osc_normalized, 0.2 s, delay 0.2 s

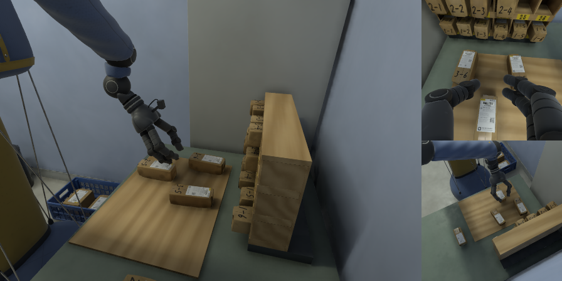R 747 15 125, 64 -2 -77, -4 -100 -1, 46, tips 0 -35 177, 15 33 178, -15 34 178. Base. Camera 972 -593 503, -15 87 -47, 98 18 2

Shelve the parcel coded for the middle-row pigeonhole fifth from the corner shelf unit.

[-0.229, 0.029, -0.051, 0.000, 0.000, 0.000, 0.23, 0.000, -0.015, 0.000, 0.000, 0.017, 0.000, 0.000, 0.015, 0.000, 0.000, 0.000, 0.000]
